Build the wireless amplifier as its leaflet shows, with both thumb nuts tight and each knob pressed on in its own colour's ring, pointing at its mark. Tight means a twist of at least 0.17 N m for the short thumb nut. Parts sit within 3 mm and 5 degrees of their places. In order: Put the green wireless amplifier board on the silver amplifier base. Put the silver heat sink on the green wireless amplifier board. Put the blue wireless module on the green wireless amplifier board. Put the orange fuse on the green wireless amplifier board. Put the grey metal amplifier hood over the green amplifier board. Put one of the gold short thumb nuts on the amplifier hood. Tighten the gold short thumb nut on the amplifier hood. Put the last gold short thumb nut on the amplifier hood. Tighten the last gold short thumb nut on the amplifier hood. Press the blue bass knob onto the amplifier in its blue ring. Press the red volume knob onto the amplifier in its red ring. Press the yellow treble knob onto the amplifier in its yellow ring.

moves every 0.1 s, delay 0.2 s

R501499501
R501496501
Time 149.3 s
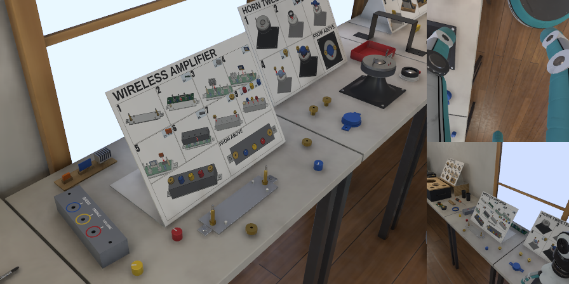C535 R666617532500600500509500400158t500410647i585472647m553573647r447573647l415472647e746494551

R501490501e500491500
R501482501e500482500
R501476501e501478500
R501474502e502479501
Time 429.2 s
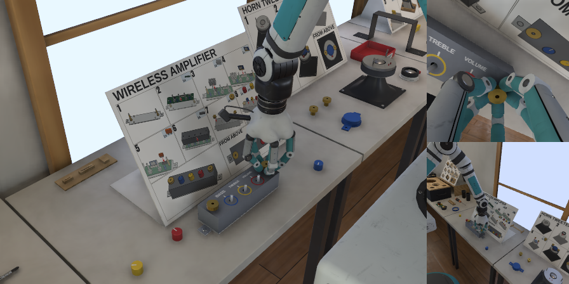C535 R529661454500600500594500533019t500482646i516495647m510513646r489514646l483494646e555511409

R502498499500551501500
R501498499500550501500
R501498499500542500500
R501498499500531500500
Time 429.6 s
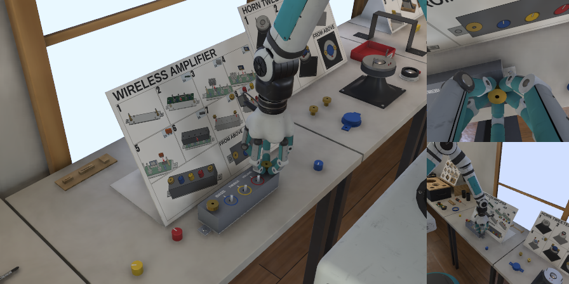C535 R529661454499600500594501465019t500482646i516495647m510513646r489514646l483494646e556510409

R501498499500517500500
R501498499500506500500
hold
hold
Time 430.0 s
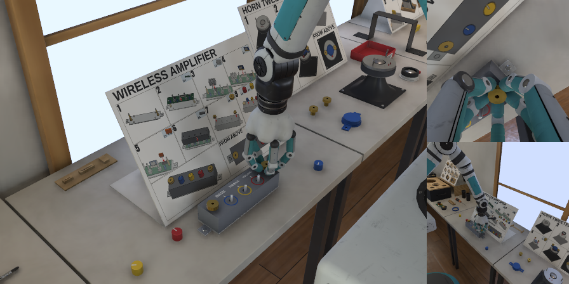C535 R529661454500600501566501425019t500482646i516495646m510513646r489514646l483494646e555510409

Rt500507496i491504495m492493495r507491494l509502495
Rt500501500i499500500m499499500r501499500l501500500
Rt500499500i501500500m500501500r500501500l499500500
Rm500501500r500501500
Rt500500499i501500499m500501499r500501499l500500499
Rt500499499m500501499r499501499l499500499
Rt500496499i504499499m502504499r497503499l496499499
Rt500494500i507498500m504506500r497504500l494498500
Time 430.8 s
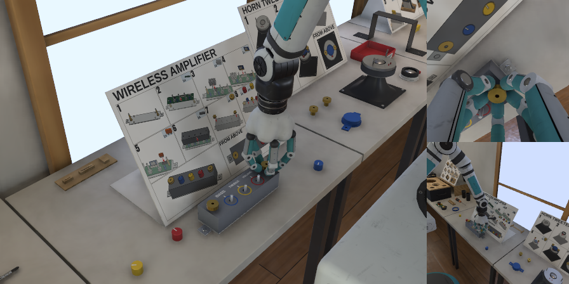C535 R529661454500600501566501425023t500480646i518494647m511515647r488516647l481493646e556510409

Ri506498500l495499501
Rt500498500l498499501
R501498500t500500501m501501500
R501496500
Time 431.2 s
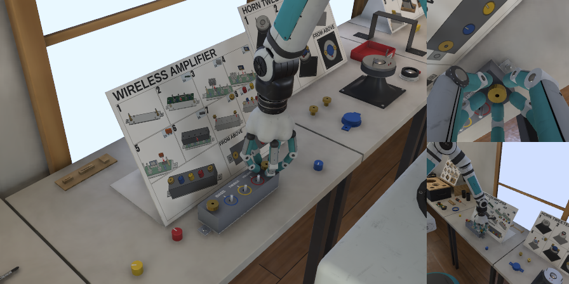C535 R529661454500600500566501425033t500475646i523493646m514520646r486519646l476492646e556510409

R501495500500495500500
R500497500500484500500
R500499500500471500500
R501499499500459500500
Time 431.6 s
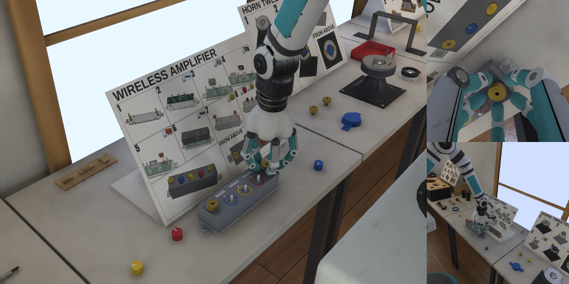C535 R529660454500600500571501430035t500475647i525492646m515521646r485520646l476492646e556510408

R501499499500451500500
R501499500500449500500
R501499500500449500500
R501499500500449500500
